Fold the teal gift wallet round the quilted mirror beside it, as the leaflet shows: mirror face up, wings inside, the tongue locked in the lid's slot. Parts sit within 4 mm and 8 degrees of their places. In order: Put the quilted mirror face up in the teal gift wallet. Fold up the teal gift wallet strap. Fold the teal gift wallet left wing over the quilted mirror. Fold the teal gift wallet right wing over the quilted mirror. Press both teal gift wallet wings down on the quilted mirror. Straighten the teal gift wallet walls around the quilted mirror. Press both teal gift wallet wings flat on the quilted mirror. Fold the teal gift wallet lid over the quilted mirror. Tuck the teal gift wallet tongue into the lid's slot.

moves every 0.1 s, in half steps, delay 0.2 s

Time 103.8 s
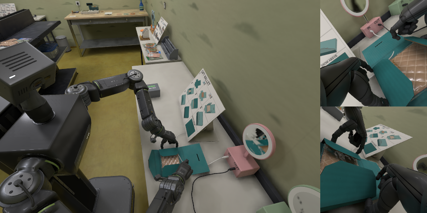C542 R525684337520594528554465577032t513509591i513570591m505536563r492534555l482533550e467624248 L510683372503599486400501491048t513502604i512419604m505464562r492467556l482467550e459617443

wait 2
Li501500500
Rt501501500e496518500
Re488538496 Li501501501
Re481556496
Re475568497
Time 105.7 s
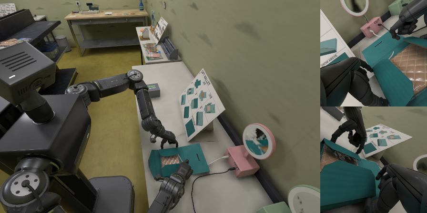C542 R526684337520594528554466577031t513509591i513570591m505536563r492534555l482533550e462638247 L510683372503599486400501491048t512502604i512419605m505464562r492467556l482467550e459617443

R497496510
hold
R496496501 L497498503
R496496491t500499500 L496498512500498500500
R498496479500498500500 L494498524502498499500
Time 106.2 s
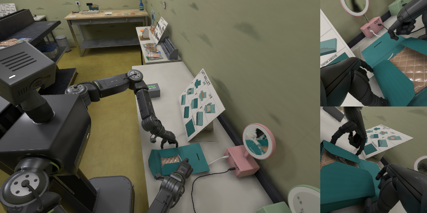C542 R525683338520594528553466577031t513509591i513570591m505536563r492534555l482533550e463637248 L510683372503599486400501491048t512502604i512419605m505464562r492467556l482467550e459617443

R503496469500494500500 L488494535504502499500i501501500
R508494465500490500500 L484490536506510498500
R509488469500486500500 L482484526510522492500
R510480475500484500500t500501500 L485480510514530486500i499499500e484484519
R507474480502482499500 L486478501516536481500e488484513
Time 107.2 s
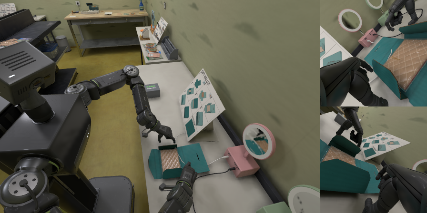C542 R527678330515593532540464584031t513509591i513570591m505536563r492534555l482533550e461633243 L506678377516599497404516522048t512502604i512419605m505464562r492467556l482467550e452613451

R464486506502480499500 L480476493517540476500
R464490507502482499500 L477476490517542476500
R474494506 L475474490517542476500
L475474490517542476500
L476476492517540476500
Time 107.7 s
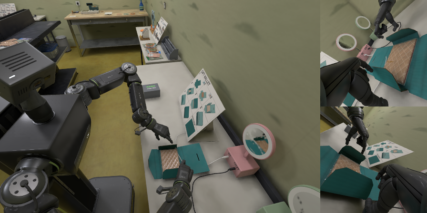C542 R521675331512593535529463588031t513509591i513570591m505536563r492534555l482533550e460633242 L503673375532595502417526550048t512502604i512419605m505464562r492467556l482467550e449611454

L476478492517540478500
L477478492517542478500
L479480489517542476500
L482486486517542476500
L485492482517540476500e498488501
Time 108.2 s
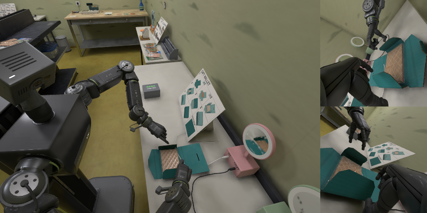C542 R520675331512593535528463588031t513509591i513570591m505536563r492534555l482533550e460633242 L499668374546589502439530573048t512502604i512419605m505464562r492467556l482467550e444609457

L489498478518542476500e505490496
L491504476518542476500
L491510478517542478500
L493512481517540478500
L492516484517540476500
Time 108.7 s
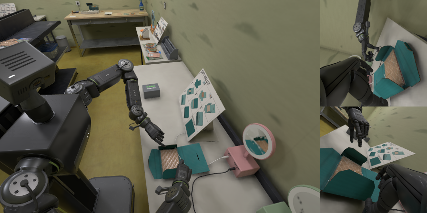C542 R521675331512593535528463588031t513509591i513570591m505536563r492534555l482533550e460633242 L498668369560580497467528590048t512502604i512419605m505464562r492467556l482467550e444608457

L490518485517542476500
L490520487517542476500
L493518488515538479500
L495512491511526485500
hold
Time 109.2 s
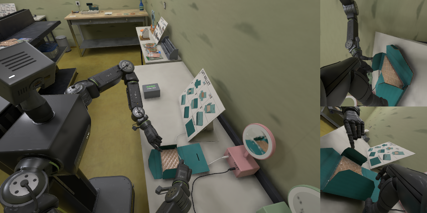C542 R520675331512593535528463588031t513509591i513570591m505536563r492534555l482533550e460633242 L497671366569571489495521598048t512502604i512419605m505464562r492467556l482467550e445609457

hold
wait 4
R497500499 L499498498
hold
hold
hold
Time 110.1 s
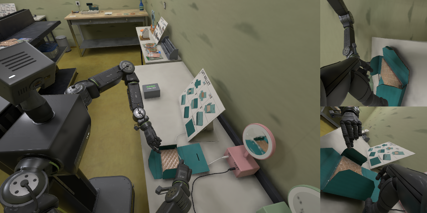C542 R520675331512593535528463588031t513509591i513570591m505536563r492534555l482533550e460633242 L497672365571569485504517598048t512502604i512419605m505464562r492467556l482467550e445610457

R497498514 L501498491500502500500t500501501i500499501
R494500530 L502498482t500507500i500494500
R491500544 L505498468t500508499i500492499
R492500550 L505502457
R492504550 L505508451
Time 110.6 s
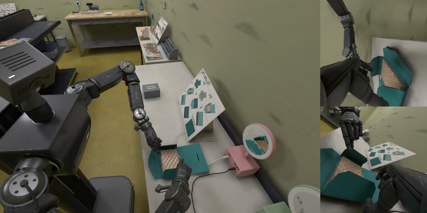C542 R520675334512593535528463588031t513509591i513570591m505536563r492534555l482533550e461634243 L497672363571569485504517598057t512508604i512413604m505464562r492467556l482467550e447609455

R491508549 L503514452e544512457
R491514544 L502520456504496500500
R492520540e516504526 L505526462509492501500
R493524533 L506530470513486501500t501500500
R494526528 L508534476518482502500
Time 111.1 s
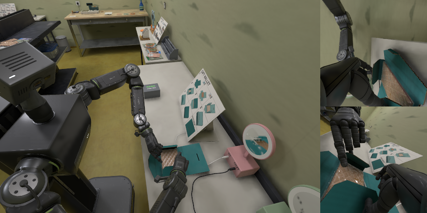C542 R519677343512593535528463588031t513509591i513570591m505536563r492534555l482533550e465634249 L499675354571569487503515599061t512510603i512411604m505464562r492467556l482467550e456611447

R496520519t500499500 L510532481522478502500
R499508509500502500500 L512528487524476501500
R521482492495506498500 L508520493520482501500t502500500
R544462476492510495500
R573456467486512492500 L502506499504496500500
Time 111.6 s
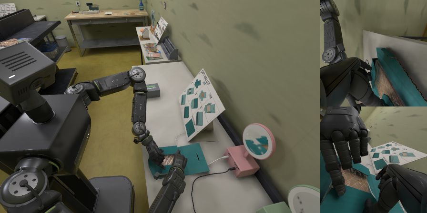C542 R519680347512593535528463588032t513508591i513570591m505536563r492534555l482533550e466635251 L501681351571571504491503600061t512510603i512411604m505464562r492467556l482467550e463610437

R593466468484512491500 L504508500
R608482469484514491500t500501500 L504510500t502501499i501501500
R616500472484514491500e533492558 L504510500
R620520477484514491500e535498574 Lt502499500
R617538487483514489500 Lt503497501
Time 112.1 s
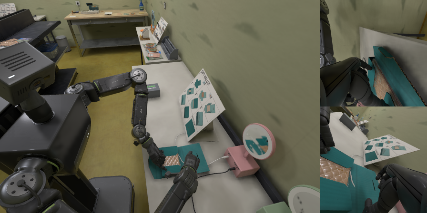C542 R537675340519595525534470589032t513509591i513570591m505536563r492534555l482533550e471631256 L502682351570571509488500599061t512511602i513411604m505464562r492467556l482467550e466609433

R607554499483516489500 L498504501t503495501
R591562508483514489500
R561548508488512492500 Lt504497501
R533528507 Lt505498501
Lt506499501
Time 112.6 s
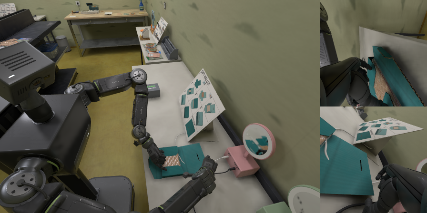C542 R557684339525596513540477589031t513509591i513570591m505536563r492534555l482533550e476633274 L502683351570571509488500599059t511508603i512411603m505464562r492467556l482467550e466610433

Lt508498500i502502500
Lt506498500i502503501
Lt505498500i502504502
Li502506502
Li502507502
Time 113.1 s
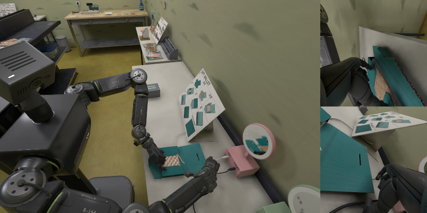C542 R559686340527596511542478588031t513509591i513570591m505536563r492534555l482533550e477634277 L502682351570570509488500599058t511508603i513411603m505464562r492467556l482467550e466609433

Li502508502
Lt505498501i502507502
Li502507502
Li502507502
Li502507502
Lt505499500
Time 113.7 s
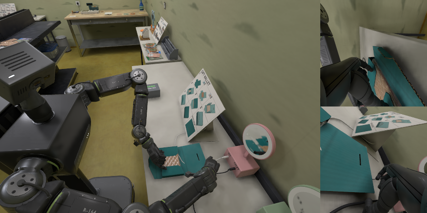C542 R559686340527596511542478588031t513509591i513570591m505536563r492534555l482533550e477634277 L502682351570570509488500599054t512508603i513418605m505464562r492467556l482467550e466610433

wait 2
Li502503501
Li502502500
Li502501500
Li502500500
Li502500500
